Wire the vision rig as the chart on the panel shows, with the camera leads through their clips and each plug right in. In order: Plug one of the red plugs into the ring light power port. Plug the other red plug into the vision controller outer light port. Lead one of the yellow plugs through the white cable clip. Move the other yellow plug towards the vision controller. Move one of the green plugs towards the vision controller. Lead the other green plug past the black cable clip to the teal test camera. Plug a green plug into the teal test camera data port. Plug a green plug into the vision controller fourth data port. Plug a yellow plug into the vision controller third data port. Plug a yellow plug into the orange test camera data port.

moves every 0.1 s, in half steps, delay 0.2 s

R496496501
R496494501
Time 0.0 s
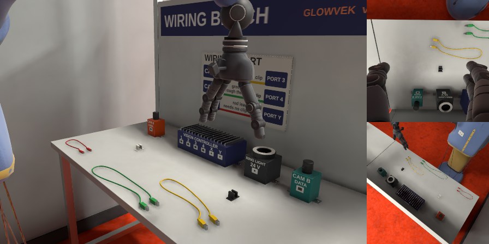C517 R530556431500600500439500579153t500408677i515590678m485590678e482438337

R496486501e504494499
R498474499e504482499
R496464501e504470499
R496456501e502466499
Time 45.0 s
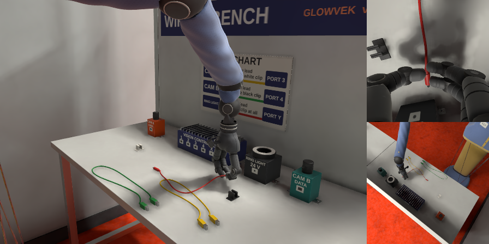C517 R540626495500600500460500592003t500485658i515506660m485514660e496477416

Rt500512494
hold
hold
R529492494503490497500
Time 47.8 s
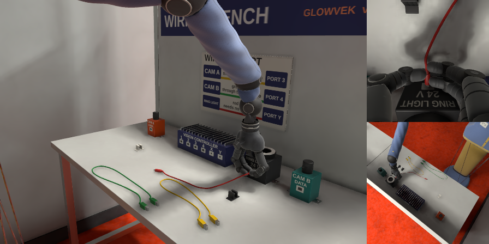C517 R561624495506600506439499579002t500486658i515507662m485513661e497475420

hold
hold
R502496506
R504496507
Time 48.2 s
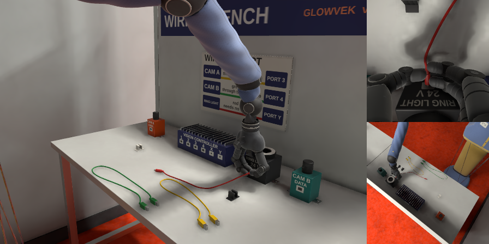C517 R561624495506600506438499579002t500486658i515507662m485513661e497475421

R504496507
hold
hold
R504496507
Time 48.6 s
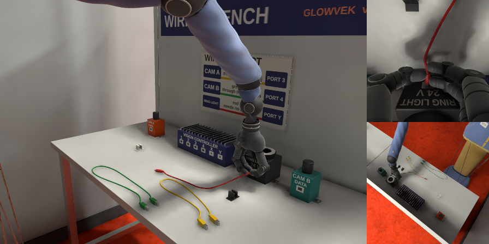C517 R561624496506600506438499579002t500486658i515507661m485513661e497476421

R507496508
R508494512
R510494512
R507494510495502506500
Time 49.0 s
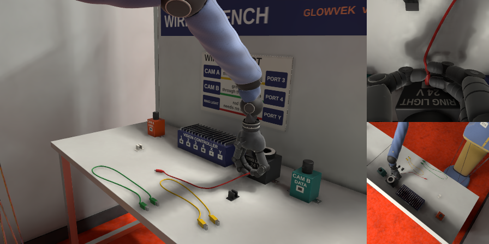C517 R562624496506600506438499579002t500486658i515507661m485513661e497476422

R507492510490504509500
R507492510492500507500
R509494510498496501500
R508500506508498491500
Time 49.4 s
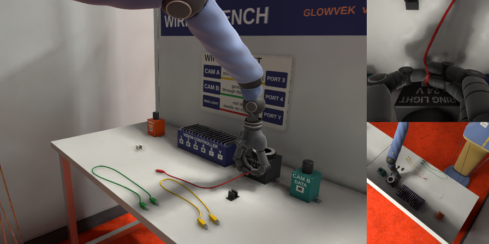C517 R562624497502600502438500579002t500486658i515507661m485513661e497476428

R506502505518502482500
R504500507514510485500
R505496509505514494500
R506494513495506506500e502502541
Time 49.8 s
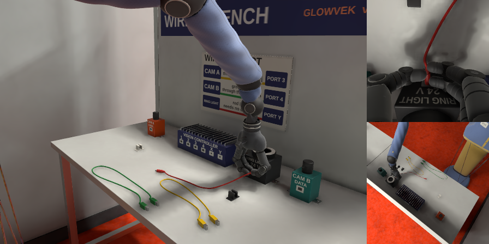C517 R562624496510599510437499578002t500486657i515507661m485513661e496477417

R508492512491496511500
R508492512492496509500
hold
hold
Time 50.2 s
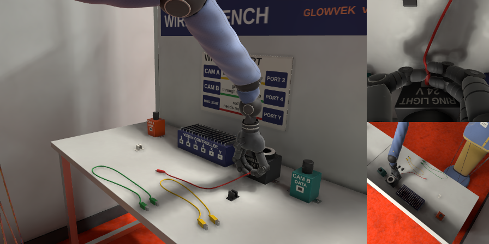C517 R562624497507600507438499578002t500486658i515507661m485513661e497476422

hold
hold
R504496505t500516491i500485490m500485491
R499496502t500508495i500495494m500493495
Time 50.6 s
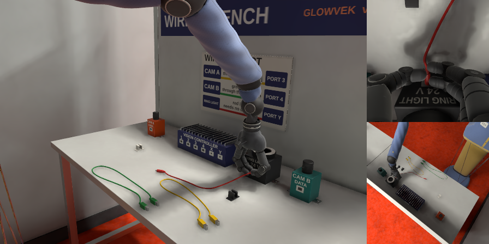C517 R562624497506600506438499578002t500486658i515507661m485513661e497476423

R498496501t500497500i500508498m500503498
Rt500491501i500512498m500508499
Rt500490502i500513499m500509500
R497494503t500492502m500509501
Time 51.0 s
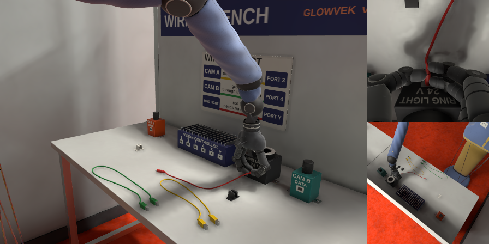C517 R562624496506600506438499579006t500485657i515512661m485514660e497476422

Rt500497500i500504500m500508501
Rm500506501
R497496503t500501500i500499500
hold
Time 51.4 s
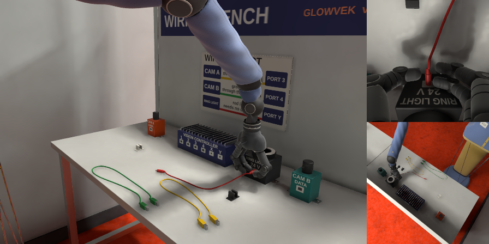C517 R562624496506600506438499579024t500476658i515522660m485522660e497476422

hold
R491490498
R483482492m500501501
R467472480498498501500m500499500
R450466473498492501500m500497500
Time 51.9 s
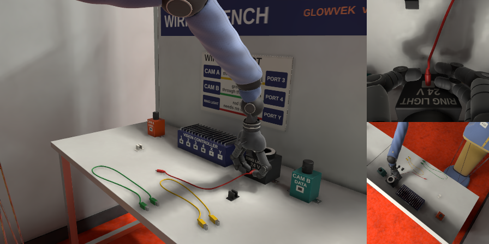C517 R561623496506600506438499579024t500477659i515522660m485525660e497475420

R430468481496480501500
R412474492495466504500e501476481
R401478510493450504500e502472501
R392482523491440505500e503488510
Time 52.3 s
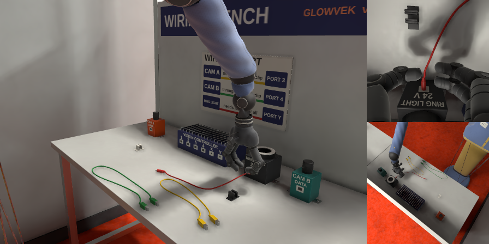C517 R547617492505600505427501569023t500477659i515522660m485522660e496468410

R389482534491434505500e502502514
R390482538495432506500e502500514
R393480540497432503500e501508512
R393480542496430501500e503508516
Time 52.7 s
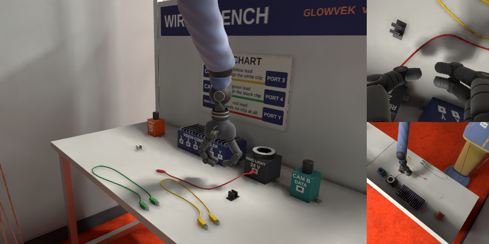C517 R527614497502600501406502534023t500477659i515522660m485522660e496465410

R394480543499428502500e503496530
R394480545499428502500e505488540
R394478545498430501500e504482549
R391484542498430501500e504488549
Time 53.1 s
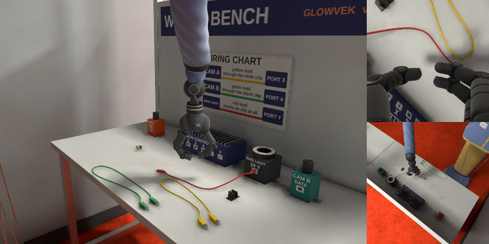C517 R505609505501600500402501482023t500477659i515522660m485522660e497463415

R394478543501432502500e502484551
R393482540499432502500e502490556
R399480538498436501500e501488554
R408484533500442500500e499490554
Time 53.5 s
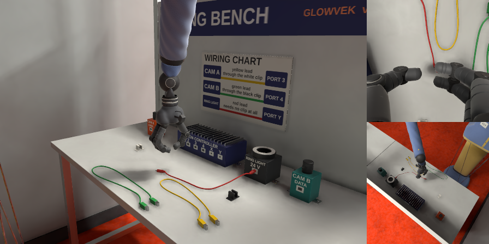C517 R482606515501600500424501435023t500477659i515522660m485522660e497460427

R426486526501454502500e498488544
R449490517499470502500e498498530
R476492509500486500500e500500513
R492498500500496500500
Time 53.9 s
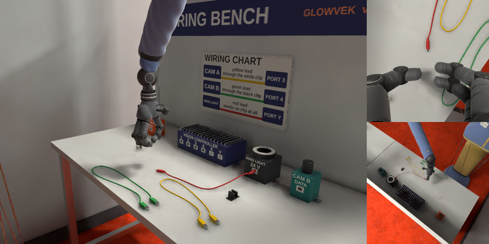C517 R465603521501600500455501411023t500477659i515522660m485522660e497457437

hold
hold
R513532496
R530570487500502500500
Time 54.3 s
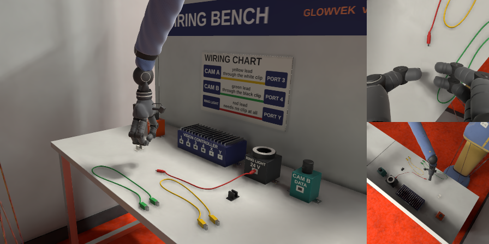C517 R463603521501600500459500409023t500477659i515522660m485522660e497457438

R538590481500504500500
R537582483502504499500e499550490
R519550488
R503514495
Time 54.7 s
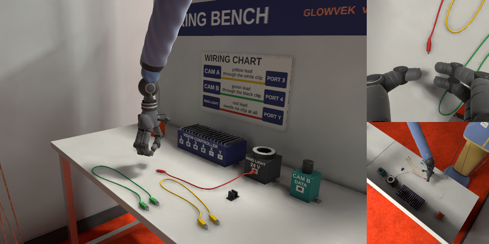C517 R470618519500600500457500410023t500477659i515522660m485522660e497468437

hold
hold
R503502497500502500500e499516490
R512510492e499526482
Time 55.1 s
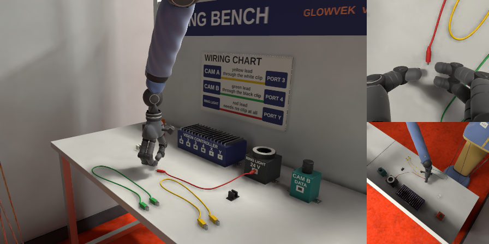C517 R471622518501600501457501410023t500477659i515522660m485522660e497469436

R521520488e498538471
R525524484e498534471
R527526484
R519526488
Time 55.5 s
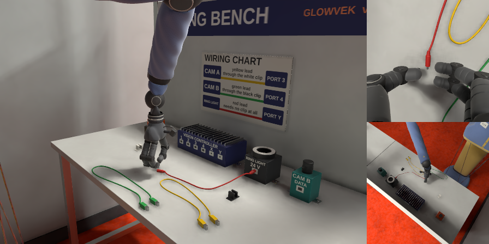C517 R475626516500600500456500410023t500477659i515522660m485522660e497474431

R511522495
R503516497
R499510498
R498504499
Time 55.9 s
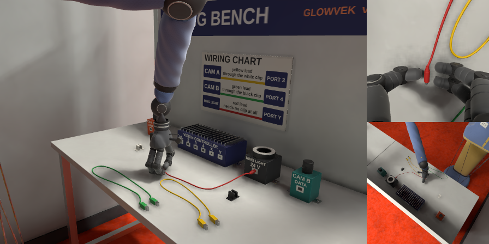C517 R479631514500600500456500410023t500477659i515522660m485522660e497478430

hold
hold
R498500499498500501500t500504500i500495500m500495500
hold
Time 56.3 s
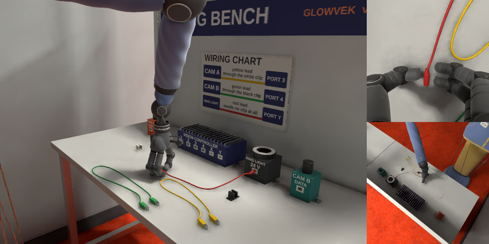C517 R479632514500600500456501410022t500477659i515521660m485522660e497478430

Rt500504500i500495500m500495500
Rt500503500i500495500m500495500
Rt500503500i500495500m500496500
Rt500503500m500496500
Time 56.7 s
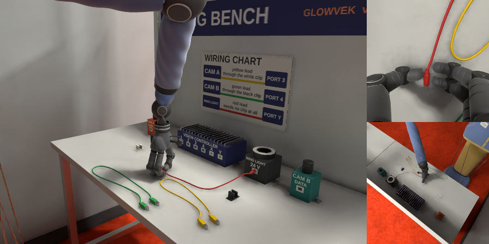C517 R479632514500600500456500410013t500481658i515516660m485517660e497478431

R496498501t500499500i500496500m500499500
Ri500495500m500501500
hold
Ri500495500
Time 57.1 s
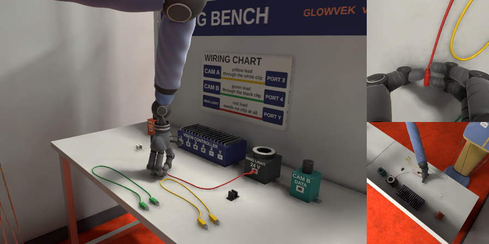C517 R479632514500600500456500410009t500482658i515512660m485514660e497478431

Ri500495500
Ri500495500
R498496501i500495500
R498492501t500504499i500498499m500498499
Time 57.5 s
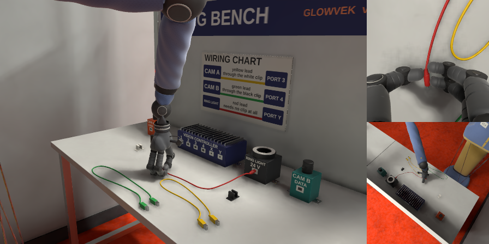C517 R479632514500600500456500410008t500481658i515507660m485515660e497478431

R498486501t500511495i500493495m500492496
R496478499t500517491i500489492m500487494
R496468499t500513493i500491494m500489495
R496466501t500512494i500490494
